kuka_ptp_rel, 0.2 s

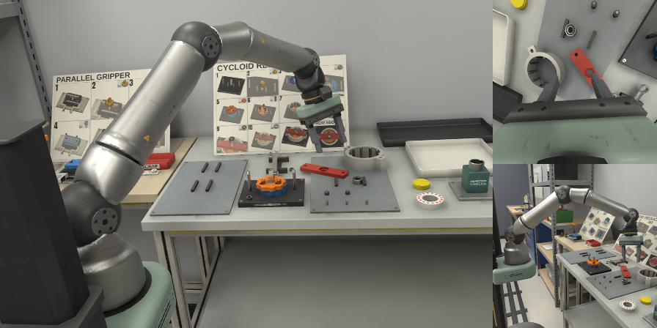R joints 32 47 -4 65 -15 65 -56, 550 -430 79, -11 -27 -96, -46 87 -19, 63. Torso joints 477. Base. Camera -603 -403 518, 91 16 -39, 14 -99 -10

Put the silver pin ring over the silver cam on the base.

PTP_REL {A1 -0.57, A2 1.12, A3 -2.70, A4 -1.97, A5 3.22, A6 -0.90, A7 12.81}
GRIP(70.4)
